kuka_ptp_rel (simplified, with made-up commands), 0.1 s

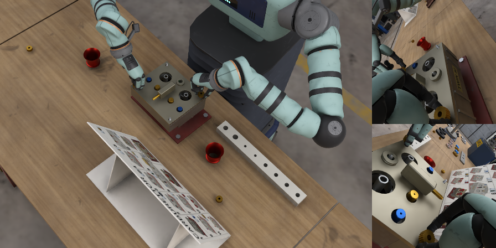R joints 49 43 -29 112 105 -97 12, 459 -98 922, 0 0 -100, 25 97 0, 10, tips 13 23 105, 13 54 105, 6 38 58. L joints 56 56 -47 136 92 -80 34, 354 68 925, 0 0 -100, -29 96 0, 8, tips 13 -23 104, 13 -50 106, 5 -38 52. Torso joints 220. Base. Camera 1057 512 2143, -42 -29 -86, -65 76 6

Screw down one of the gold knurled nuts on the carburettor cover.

R: GRIP(14.0)
R: SET_thumb({thumb_x -4.3, thumb_y 1.0, thumb_z 0.0})
R: SET_index({index_x 4.3, index_y -1.2, index_z 0.0})
L: GRIP(0.0)
